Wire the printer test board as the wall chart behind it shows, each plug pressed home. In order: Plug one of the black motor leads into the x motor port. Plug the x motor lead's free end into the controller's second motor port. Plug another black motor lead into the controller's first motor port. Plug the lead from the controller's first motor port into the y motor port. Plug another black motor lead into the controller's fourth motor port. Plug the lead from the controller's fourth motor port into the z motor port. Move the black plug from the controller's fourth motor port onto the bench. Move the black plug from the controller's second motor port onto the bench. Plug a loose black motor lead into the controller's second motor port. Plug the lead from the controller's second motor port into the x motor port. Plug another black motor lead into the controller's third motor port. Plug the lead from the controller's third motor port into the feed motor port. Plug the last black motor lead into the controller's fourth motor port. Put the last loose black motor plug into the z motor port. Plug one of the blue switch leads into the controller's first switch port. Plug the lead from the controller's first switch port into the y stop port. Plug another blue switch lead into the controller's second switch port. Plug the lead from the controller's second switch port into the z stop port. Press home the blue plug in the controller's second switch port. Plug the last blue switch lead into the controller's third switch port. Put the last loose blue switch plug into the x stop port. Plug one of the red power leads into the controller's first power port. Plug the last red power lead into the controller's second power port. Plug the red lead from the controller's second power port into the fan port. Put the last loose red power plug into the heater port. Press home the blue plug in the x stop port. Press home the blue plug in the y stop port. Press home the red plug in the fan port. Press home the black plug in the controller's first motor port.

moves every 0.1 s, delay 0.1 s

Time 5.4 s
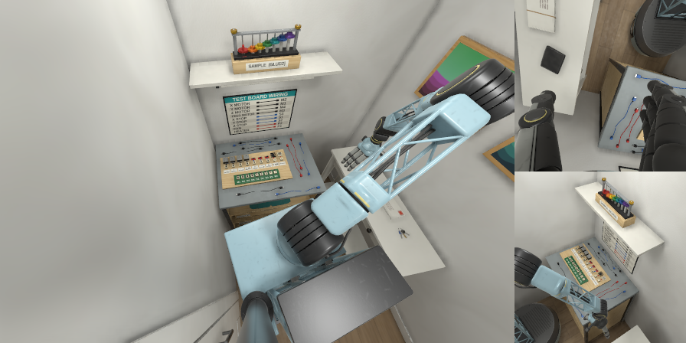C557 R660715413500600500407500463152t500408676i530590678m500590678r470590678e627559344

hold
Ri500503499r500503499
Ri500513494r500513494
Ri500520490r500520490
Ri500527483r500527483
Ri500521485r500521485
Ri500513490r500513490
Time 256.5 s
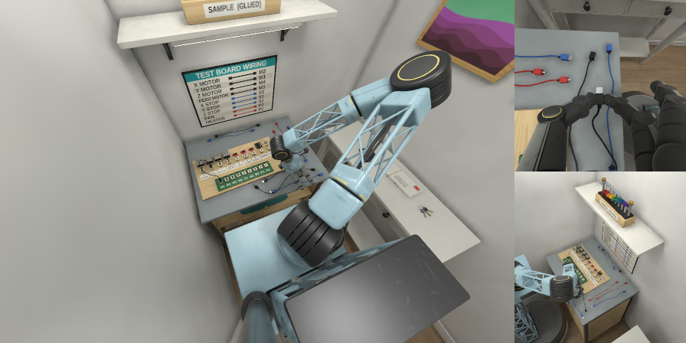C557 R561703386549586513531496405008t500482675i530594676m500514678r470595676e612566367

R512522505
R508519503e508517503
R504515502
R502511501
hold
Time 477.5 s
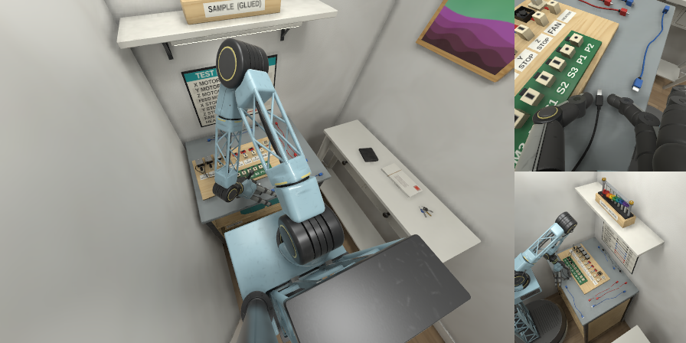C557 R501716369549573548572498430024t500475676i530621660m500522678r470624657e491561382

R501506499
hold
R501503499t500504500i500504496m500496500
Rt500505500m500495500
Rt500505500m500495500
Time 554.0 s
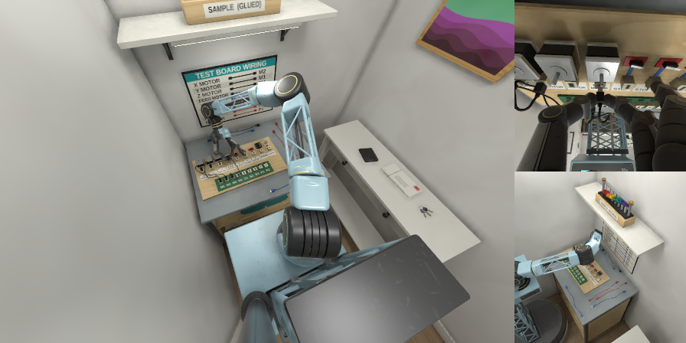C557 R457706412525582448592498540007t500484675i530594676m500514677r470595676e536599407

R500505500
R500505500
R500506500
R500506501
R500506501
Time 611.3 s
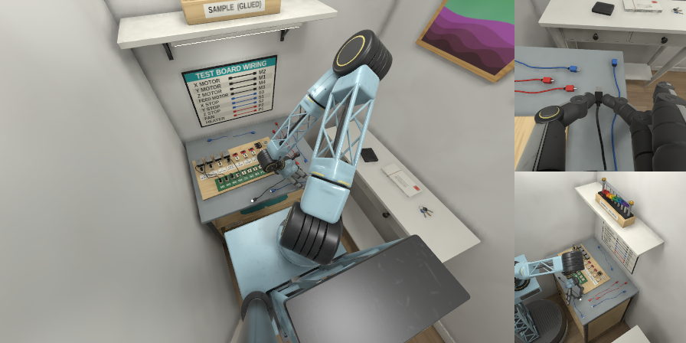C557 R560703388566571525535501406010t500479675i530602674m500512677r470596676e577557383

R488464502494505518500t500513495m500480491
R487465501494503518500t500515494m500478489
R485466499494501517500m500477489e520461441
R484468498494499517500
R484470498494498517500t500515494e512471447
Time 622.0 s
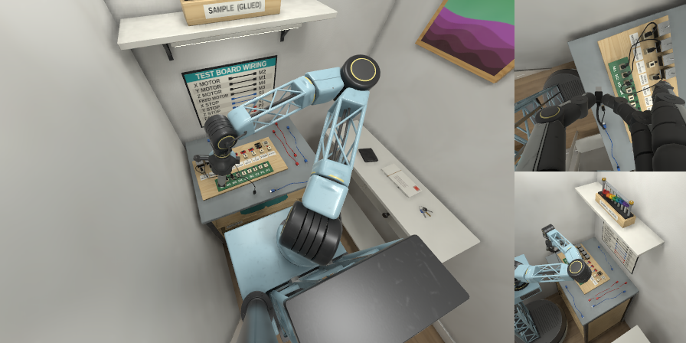C557 R463662351486599504499496600009t500480675i530601674m500512677r470595676e578578394

R479521494500509499500e464501510
R483518496500507499500
R488514498501505500500
R492509499501504500500
R496504499
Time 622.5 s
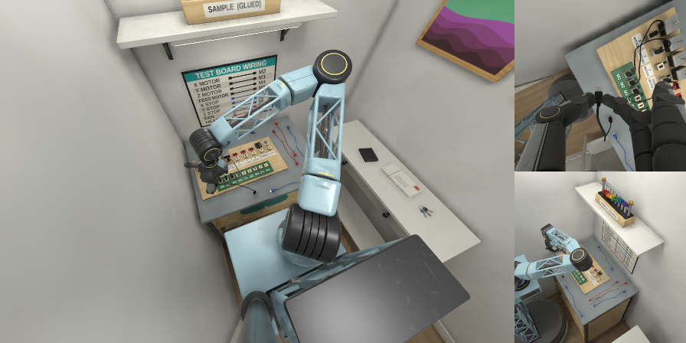C557 R453673348489599506513496599009t500480675i530601674m500512677r470595676e559577398

Rt500510497m500484493r500499500
R500500500t500505498m500490496
hold
hold
hold
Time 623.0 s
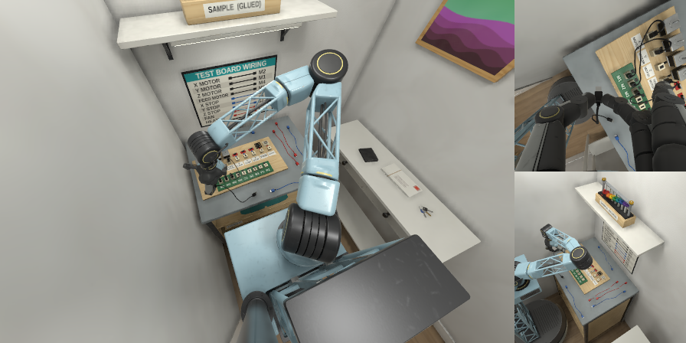C557 R452673348489599506514496599010t500479675i530601674m500512678r470594677e558577399

hold
hold
hold
hold
R499501501499503499500
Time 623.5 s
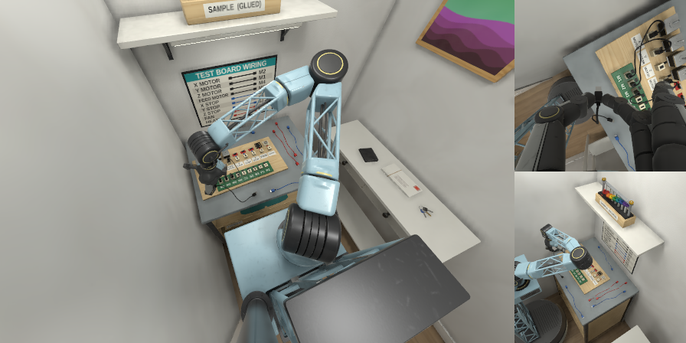C557 R452673348489599506514496599010t500479675i530601674m500512678r470594676e558577399

R499502502499507499500
R497504502499512498500
R496505502499516497500t500508497m500488495r500501500e486497501
R495506503498518497500t500510496m500485493
R496507504498518497500t500512496m500483492
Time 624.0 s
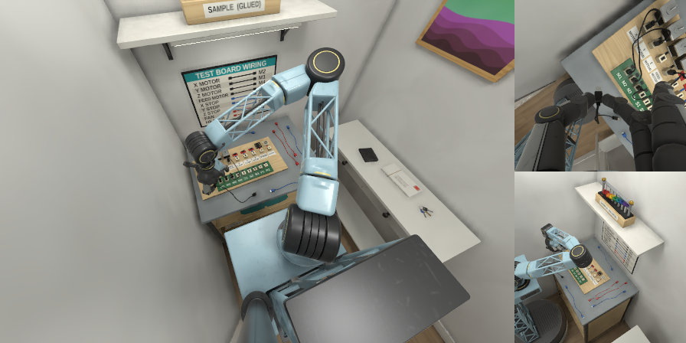C557 R451675349493600506529497596010t500479675i530601674m500512678r470594676e554576399

R497507503499518497500t500513495m500480491
R496506504499518497500t500515494m500478489
R496505505499518497500m500477489e490500501
R497505506498518497500
R497505506498518497500
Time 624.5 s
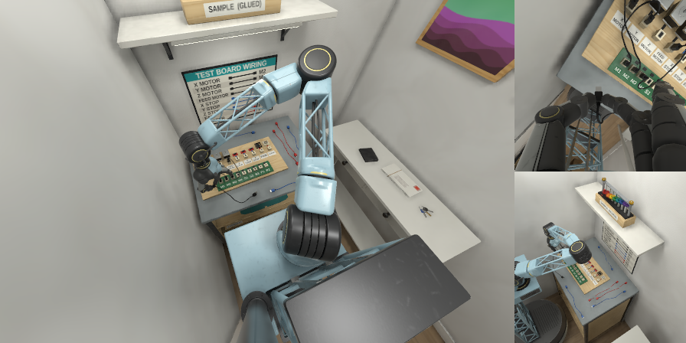C557 R449678351501600504561497579009t500480675i530601674m500512677r470595676e547575399

R496504506499518497500
R496502506499518498500
R497502506499518499500
R497502508499518500500
R497503509499518500500e502502501
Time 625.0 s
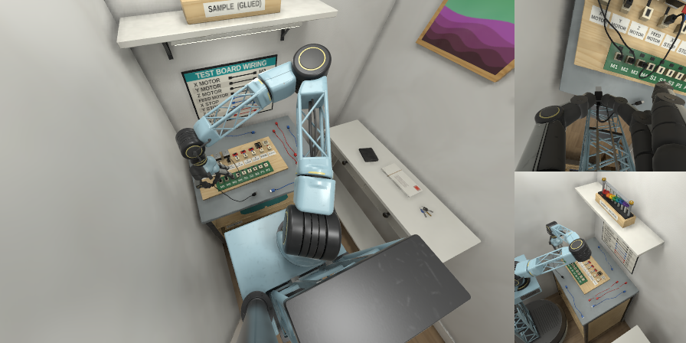C557 R448680354505600500582496558009t500480675i530601674m500512677r470595676e545573399

R498503509499518500500
R500503510499518500500
R501501510499518500500
R501501510499518500500
R501501511499518500500
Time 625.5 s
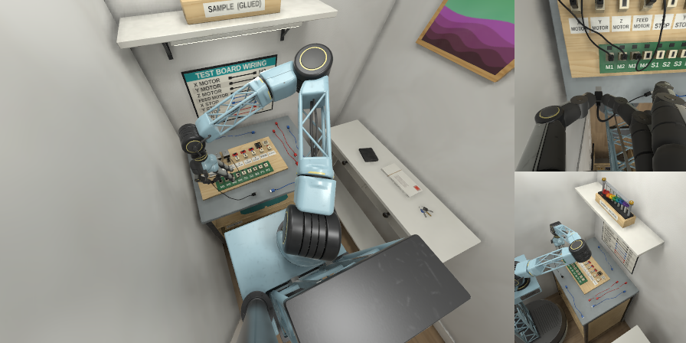C557 R447681359505600497596496528009t500480675i530601674m500512677r470595676e546573398

R502501512499518500500
R503500511499518500500e508500500
R503501510499518500500
R502501510498518500500
R502501509498518500500
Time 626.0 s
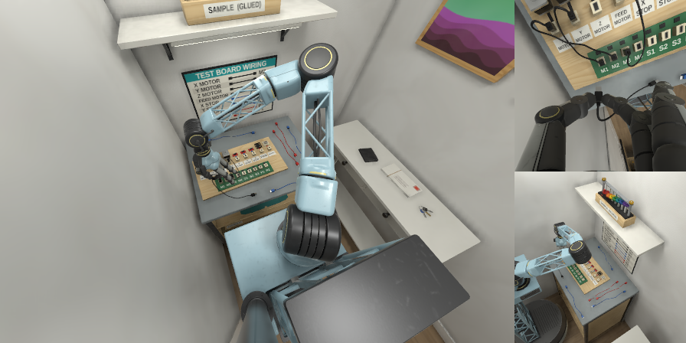C557 R448683365503600493600496492009t500480675i530601674m500512677r470595676e551572398

R504500510497518501500
R505500511497518501500
R506500511497518502500
R506501511497518502500
R507501510497518502500
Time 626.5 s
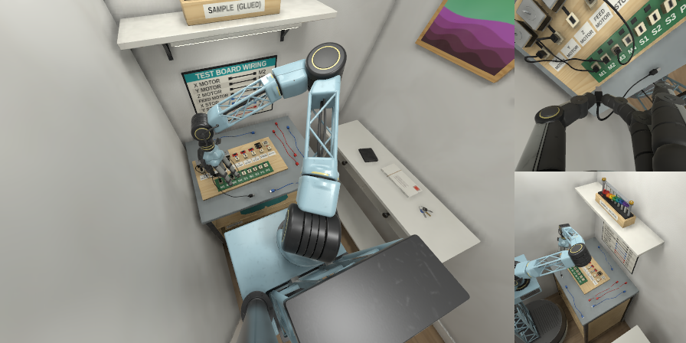C557 R450683369499599488593497464009t500480675i530601674m500512677r470595676e557572396

R508500511497518501500e520503497
R509500511497518501500
R511501511496518502500
R513502510496517504500
R516503510495516505500
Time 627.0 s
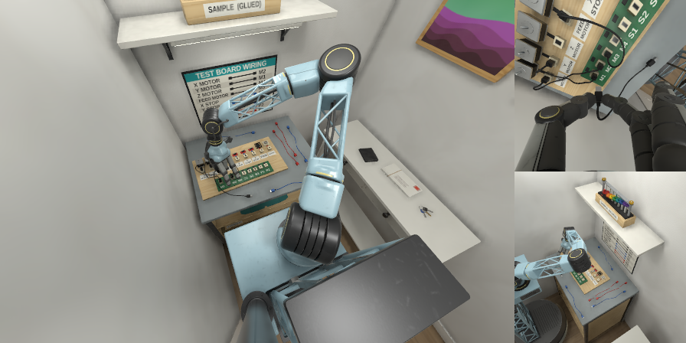C557 R454683375491598484576496436009t500480675i530601674m500512677r470595676e567572394

R518504510494515507500
R520505511493514508500
R521508511493514509500
R522511512493514510500t500513495m500480491r500499500
R521514510493513511500t500511496m500483492
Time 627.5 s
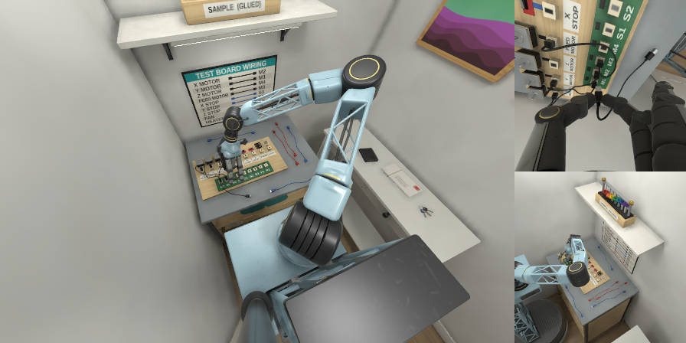C557 R463685380474594478557496418009t500480675i530601674m500512677r470595676e588578390

R521515508493511511500t500506498m500490496r500499500
R518516505494508511500m500491496
R515517504495506511500t500506498
R510515503496504509500m500490496r500501500
R507511502497502506500
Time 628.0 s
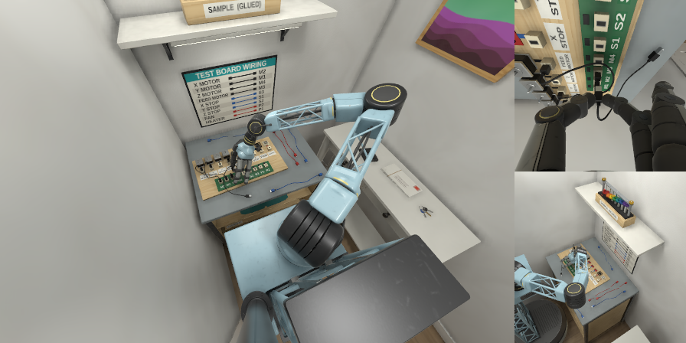C557 R472694384451583474541495409010t500480675i530601674m500513678r470593677e615600380

R503506501498501503500
hold
hold
hold
R501505501500500501500
